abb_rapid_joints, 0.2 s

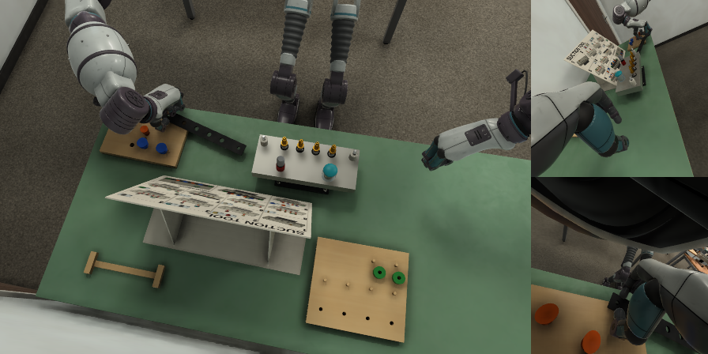R joints 109 66 -73 106 117 -110 -115, 565 -369 820, 0 0 -100, -94 34 0, 13, tips 24 34 134, 26 79 135, 9 56 78. L joints -21 101 64 113 119 -62 -36, 629 352 942, 0 0 -100, -43 90 0, 17, tips 21 -32 153, 23 -84 155, 8 -55 93. Torso joints 277. Base. Camera 1052 36 1772, -35 -10 -93, -19 98 -3
T_ROB_R: MoveAbsJ [108.5,66.4,-73.0,106.4,116.6,-110.5,-114.8], vmax, fine, tool0;
T_ROB_R: g_MoveTo 12.9;
T_ROB_R: Set_thumb [23.9,34.1,133.8];
T_ROB_R: Set_index [26.2,78.6,134.8];
T_ROB_R: Set_middle [8.8,56.3,78.4];
T_ROB_L: MoveAbsJ [-21.4,100.7,63.9,113.3,118.7,-62.1,-36.5], vmax, fine, tool0;
T_ROB_L: g_MoveTo 16.9;
T_ROB_L: Set_thumb [21.4,-32.1,153.4];
T_ROB_L: Set_index [22.5,-84.2,155.3];
T_ROB_L: Set_middle [8.1,-54.6,92.9];
Set_torso [277.3];
Set_base [0.0,0.0,0.0];

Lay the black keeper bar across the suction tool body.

T_ROB_R: MoveAbsJ [108.5,66.4,-73.0,106.3,116.6,-110.5,-114.8], vmax, fine, tool0;
T_ROB_R: g_MoveTo 0.0;
T_ROB_R: Set_thumb [24.8,43.1,127.9];
T_ROB_R: Set_index [27.2,71.5,132.7];
T_ROB_R: Set_middle [8.9,56.3,78.3];
T_ROB_L: g_MoveTo 16.7;
T_ROB_L: Set_thumb [21.6,-31.7,153.4];
T_ROB_L: Set_index [22.4,-84.0,155.2];
T_ROB_L: Set_middle [8.5,-54.3,92.3];
Set_base [0.0,-0.1,0.0];
